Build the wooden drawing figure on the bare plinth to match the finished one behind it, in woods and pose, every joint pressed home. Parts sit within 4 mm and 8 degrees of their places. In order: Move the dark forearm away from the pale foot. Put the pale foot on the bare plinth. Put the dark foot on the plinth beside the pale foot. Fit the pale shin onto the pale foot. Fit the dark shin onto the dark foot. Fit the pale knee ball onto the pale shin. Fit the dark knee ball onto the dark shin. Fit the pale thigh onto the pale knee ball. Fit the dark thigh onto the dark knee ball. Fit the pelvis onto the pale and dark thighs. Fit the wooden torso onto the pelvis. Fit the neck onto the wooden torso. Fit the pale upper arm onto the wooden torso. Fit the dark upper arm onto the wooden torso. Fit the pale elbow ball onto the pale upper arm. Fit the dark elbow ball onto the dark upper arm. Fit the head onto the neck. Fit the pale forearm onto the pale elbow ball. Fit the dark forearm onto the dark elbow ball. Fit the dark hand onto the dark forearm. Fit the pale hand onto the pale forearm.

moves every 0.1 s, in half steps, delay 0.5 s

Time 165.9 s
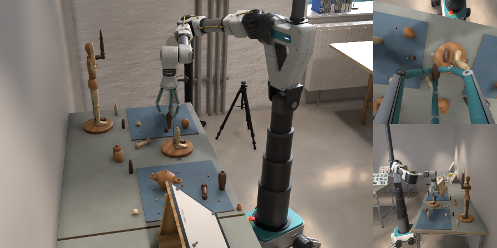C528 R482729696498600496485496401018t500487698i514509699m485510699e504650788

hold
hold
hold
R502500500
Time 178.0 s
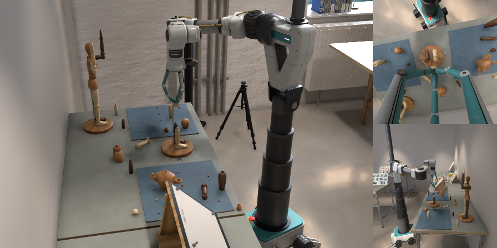C528 R490703676499600500451499413003t500491698i506504697m494504697e491647766

R504520499
hold
hold
hold
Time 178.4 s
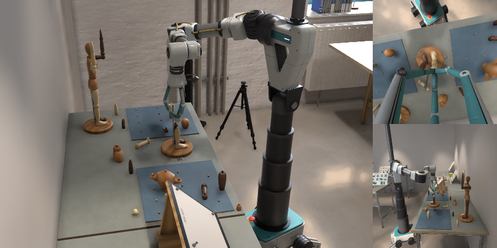C528 R490721676500600499451499413003t500491698i506504697m494504697e493655767

hold
R500498502498502498500
R498498502497502495500
R496498503494504493500
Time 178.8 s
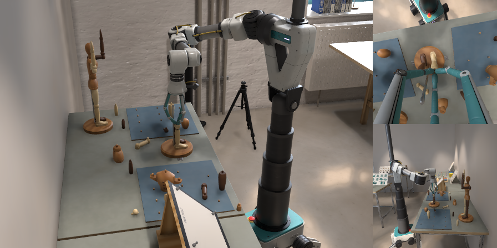C528 R490726676499600499452499412003t500491698i506504697m494504697e494656768

R496498501494504493500
R498502500495502495500
R502508500
R504512499
R504512499
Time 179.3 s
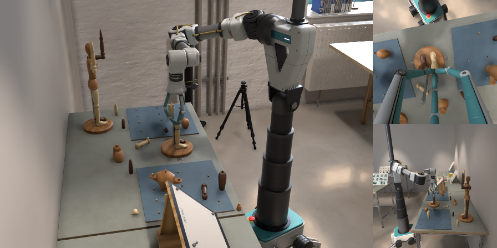C528 R490726676501600497451498413003t500491698i506504697m494504697e494656769

R502512500
R502496500
hold
hold
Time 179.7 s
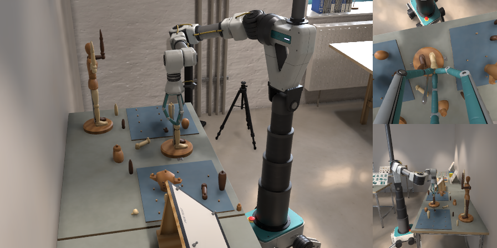C528 R489727676504600495450498413003t500490698i506504697m494504697e495656771

hold
hold
hold
Rt500504499i494496498m504497499
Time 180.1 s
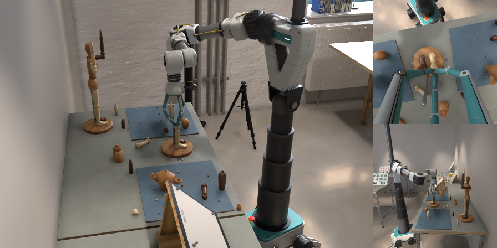C528 R490727676504600495450498413003t500490697i507504698m494503697e495656771

Rt500501500i499500500m500500501
Rt500499500i501500500m499500500
Rt500498500i501501500m498501500
Ri501501499m498501499
Rt500497500i501501500m497502500
Rt500490501i509505500m490506501
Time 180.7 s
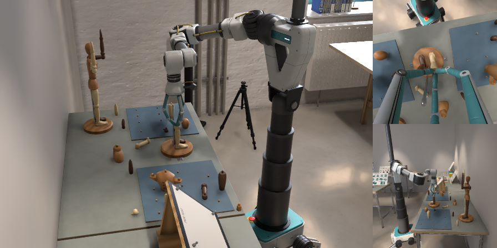C528 R489727676504600495450497413004t500490698i507504698m494504697e495656771

Rt500488501i512507501m488507502
Rt500491501m490506501
Rt500496501m494503501
hold
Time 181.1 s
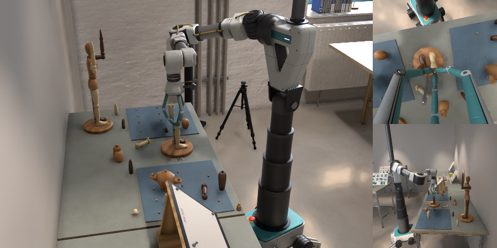C528 R489727676504600495450497413010t500487698i510506698m492505697e495656771

R504498499t500499500
hold
hold
hold
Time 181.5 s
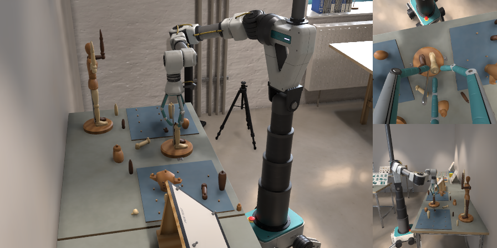C528 R489727676504600495450497413035t500476699i521512699m480512699e495656771

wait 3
R504486497
R505468495
R510456480
R516456458500502500500
R524468428502502502500
R529482400502504502500
R533496381502506502500
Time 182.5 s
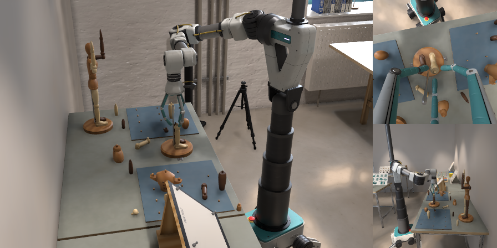C528 R489726676504600495450498413037t500474699i522513699m478512699e495656771

R531506373502506502500
R529516372502506502500e489522374
R527520372502506502500e495516375
R523524373501506504500
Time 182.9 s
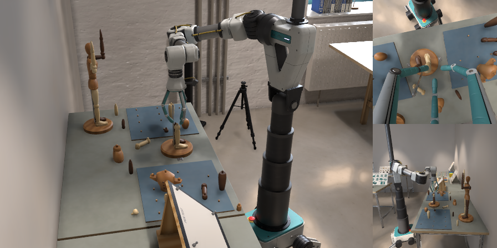C528 R492720668504600495449498414037t500474699i522513699m478512699e492655764

R523526373501506504500
R521530373501506504500
R517532374500506502500
R515536374500506502500
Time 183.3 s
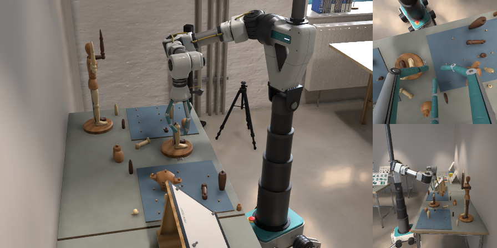C528 R496722646504600497446499416037t500474699i522513699m478512699e488660742

R513540375501506504500
R514546377501506504500
R510550380501506504500
R508558388e560504392
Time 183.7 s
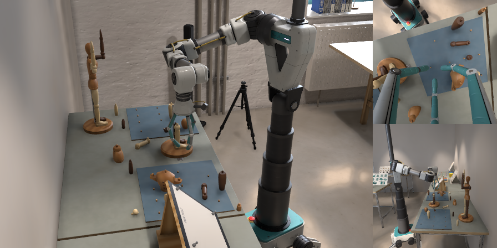C528 R499727624502600499443500418037t500474699i522513699m478512699e489662719

R506566399498506502500
R502568422
R502564449499504504500
R503548473
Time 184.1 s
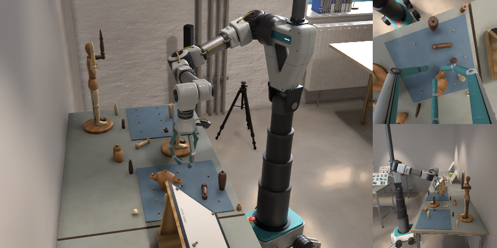C528 R501735600501600500440501420038t500474699i522513699m478512699e499665692

R502528489
hold
hold
hold
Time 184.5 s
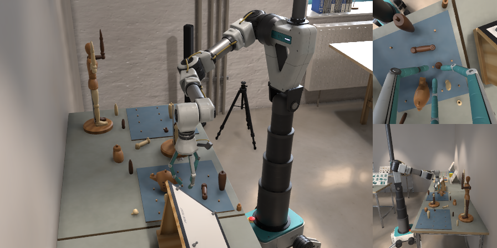C528 R501746586501600501438501422038t500474699i522513699m478512699e507666679

hold
hold
hold
hold
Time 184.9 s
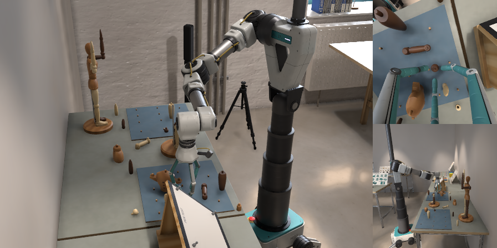C528 R501751584500600501437500422038t500474699i522513699m478512699e511668675

R504498501
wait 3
R502514500t500502500i498499500m503499500
R500528500500500498500t500506499i492496498m508495498
R502538500t500501500i498499500m502499500
R502536500t500498501i503501501m497502501
R502530500m495503501
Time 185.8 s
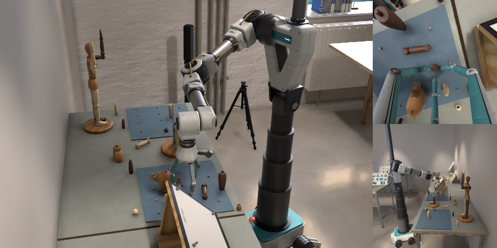C528 R501751584499600500437500422038t500474699i522513699m478512699e511668675

R502522500
R502514500
R504506499
hold
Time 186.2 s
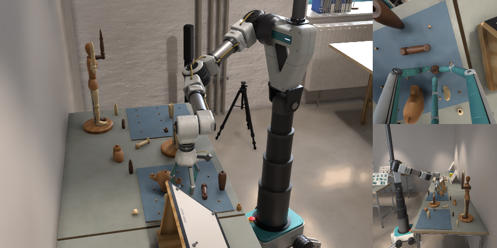C528 R501756584501600500437501422029t500477699i517510698m482510699e512670675

hold
Rt500504500i498499500m502499500
Rt500506500i496498500m504498500
Rt500506500i496498500
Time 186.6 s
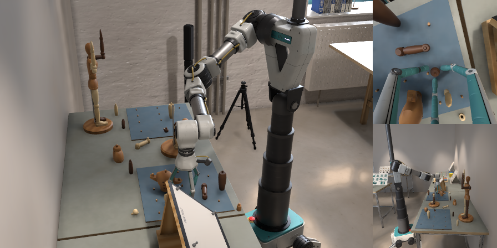C528 R500760584501600500437500422037t500475700i521512699m479512699e514672674

Rt500506500i496498500m504498500
Rt500506500i496498500m504498500
Rt500506500i496498500m504498500
Rt500504498i496497498m504497498
Rt500508496i490494496m510494496
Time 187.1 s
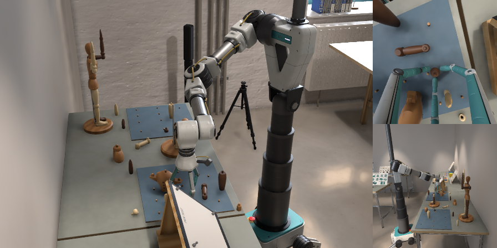C528 R500760584500600500437500422029t500480700i519511699m481511699e514672674

Rt500512495i484491494m516490494
Rm516490494
hold
Rm517490494
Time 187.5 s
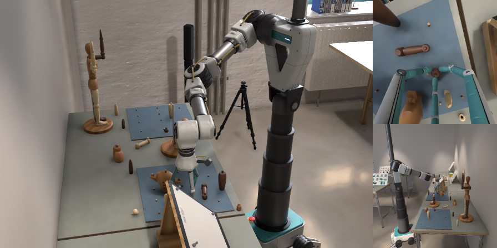C528 R501760584500600500437500422023t500484701i517510700m483510700e514672674

hold
hold
R502474500
R503448504i484493494m516491494e479476506
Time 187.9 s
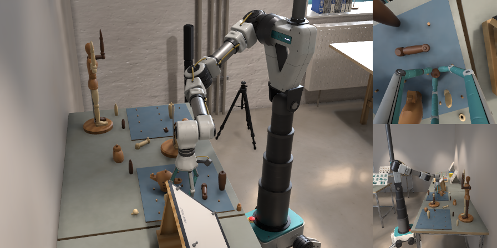C528 R500760584500600500437500422021t500486699i515509699m484510699e514672674

R502418518500496500500
R502402538500492500500
R501398563500490500500
R500400582500488500500
R500410598500486500500
R499416606500484500500e439472602
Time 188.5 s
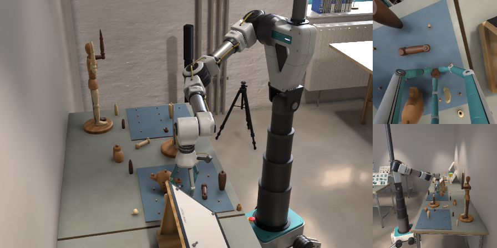C528 R501755584500600500437500422021t500486699i515509699m484510699e512670675

R496422611500484500500e445470603
R495426613502484500500e452470606
R495430615502484500500e460472604
R493432616502484500500e465472609
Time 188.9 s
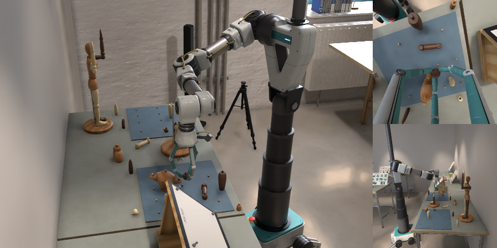C528 R500736597500600499443499418021t500486699i515509699m484510699e499665691

R493434616502484500500
R491436616502482498500
R489438618502482500500
R487438619502482500500t500510497i484494494m517492494
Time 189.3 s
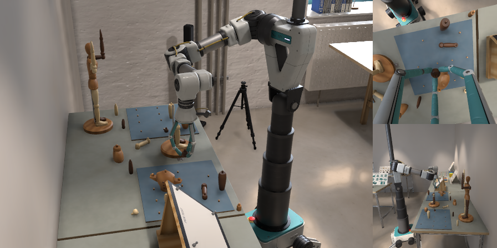C528 R499723617499600498452498413021t500486699i515509699m484510699e490660709

R486440621502484500500
R486442619500484500500
R484448622500484500500
R482452622502484500500
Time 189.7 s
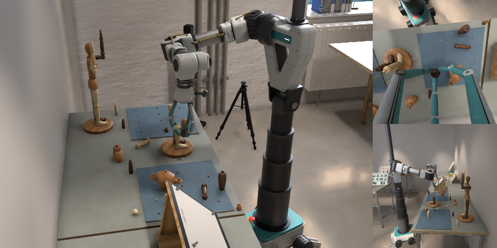C528 R497712637499600497461497408021t500486699i515509699m484510699e486655729

R478462623502484500500
R476474621502486500500
R477500609500486500500e545476619
R482524589500488500500
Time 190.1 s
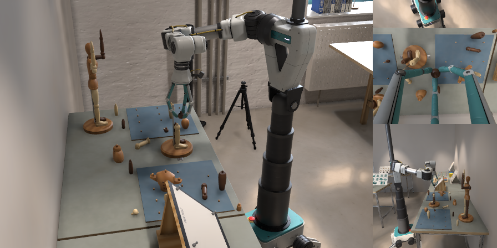C528 R495704656499600497469497405021t500486699i515510699m484510699e486651744

R486560562500490500500
R492588538502492500500t500509497m518493493
R496608519502494502500
R499610506
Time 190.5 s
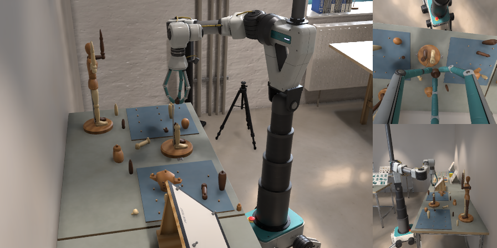C528 R490698680499600496479496402021t500486699i515510699m484510699e493645771

R502596502
R504574499
R504542499
R504518499
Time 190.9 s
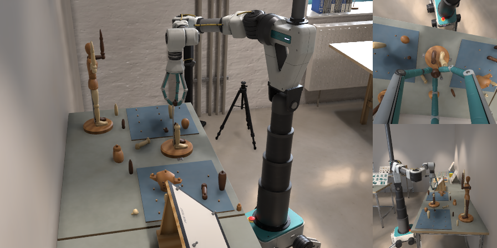C528 R488712688500600497484497401021t500486698i515510699m484510699e498647781

hold
hold
hold
R504498499498500500500t499508498i483493494
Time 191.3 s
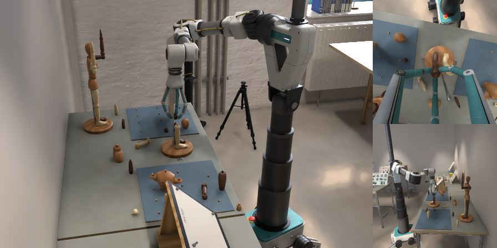C528 R488725689499600497485497401021t500487698i515510699m484510699e500652781

R504500499496500503500
R504504501495500503500
R504508501495500503500
R504512499
R504512499
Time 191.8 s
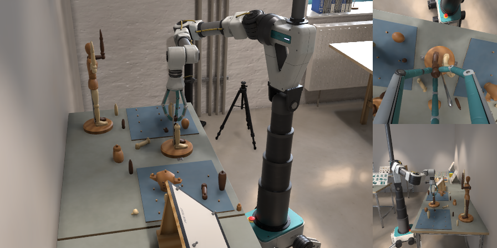C528 R488727689499600497485497401021t500486698i515510699m484510699e500653782

R504512499
R504512499
R504512499
R502512500
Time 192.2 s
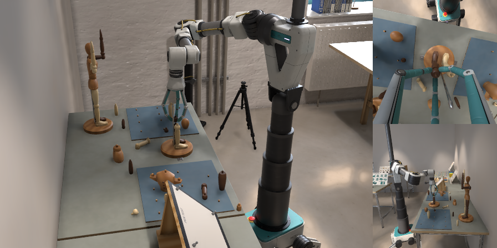C528 R488728689497600494485494401021t500486699i515510699m484510699e501653784

R502512500
R502498500
R504496499
hold
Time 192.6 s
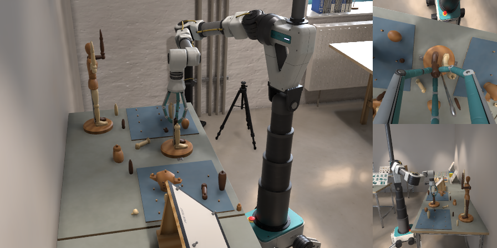C528 R488730689497600494485493401021t500486699i515510699m484510699e502654784

hold
hold
hold
Rt499507498i483495495m518491494
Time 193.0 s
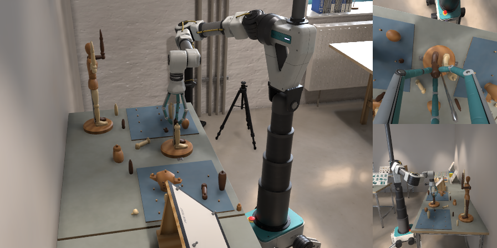C528 R488731689497600493485493401020t500486699i515509699m484511699e502654784

R502500500t499515495i474490490m528486488
R502502500t499518493i470488487m532484486
R502504500t499519493i470488487
R504506499t499518494m532483485
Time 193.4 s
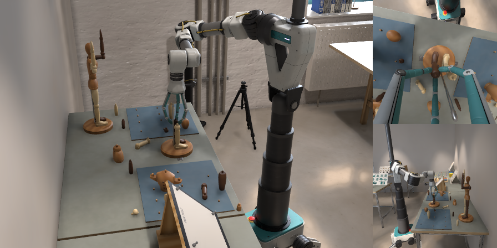C528 R488731689497600494485493401020t500486699i515509699m484510699e502654784

R504508499t499517494i470487487m531484486
R504508499t499517494
R502510500
R502510500
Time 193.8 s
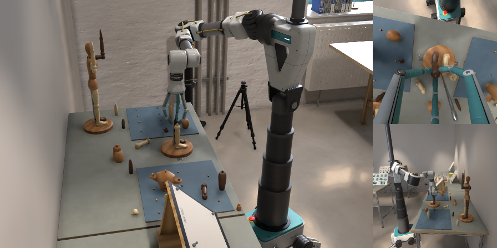C528 R488732689497600494485493401019t500488698i514509698m484511699e502655784

hold
hold
hold
R502498500
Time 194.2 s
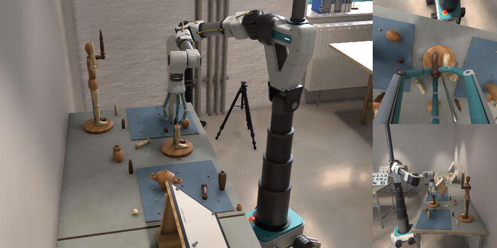C528 R488732689497600493485493401019t500488698i514509698m484511698e502655784

Rt499516495i471489488m531483486
hold
hold
hold
R504498499
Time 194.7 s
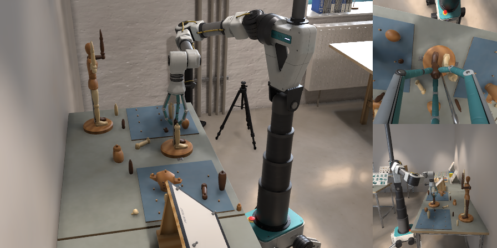C528 R488732689497600493485493401019t500488698i513509698m484511698e502655784

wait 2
R502498500
R502500500t499511497i480493493m521488492
R502504500t500502500i495498499m505497499
R502508498t500499500i501500500m499500500
Rt500499500i501501500m499501500
Rt500498500i501501500m499501500
